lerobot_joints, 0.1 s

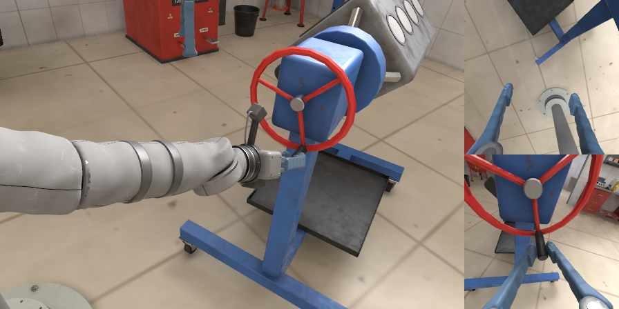R joints 67 1 -102 41 142 1 97, 781 124 820, 66 62 -41, 75 -55 38, 21. L joints 60 61 -51 94 122 -128 84, 527 432 946, 0 0 -100, 20 -98 0, 124. Camera 628 -441 1271, 3 79 -62, 100 1 7
{"right_j1.pos": 67.1, "right_j2.pos": 0.9, "right_j3.pos": -101.6, "right_j4.pos": 40.9, "right_j5.pos": 141.7, "right_j6.pos": 0.9, "right_j7.pos": 96.7, "right_grip.pos": 17, "left_j1.pos": 59.6, "left_j2.pos": 61.3, "left_j3.pos": -51.2, "left_j4.pos": 94.2, "left_j5.pos": 122.2, "left_j6.pos": -127.9, "left_j7.pos": 83.7, "left_grip.pos": 100}

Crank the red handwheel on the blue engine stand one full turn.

{"right_j1.pos": 70.3, "right_j2.pos": 2.5, "right_j3.pos": -108.3, "right_j4.pos": 49.1, "right_j5.pos": 152.6, "right_j6.pos": 1.7, "right_j7.pos": 98.5, "right_grip.pos": 0, "left_j1.pos": 59.5, "left_j2.pos": 61.6, "left_j3.pos": -51.2, "left_j4.pos": 94.6, "left_j5.pos": 122.2, "left_j6.pos": -127.8, "left_j7.pos": 83.8, "left_grip.pos": 100}
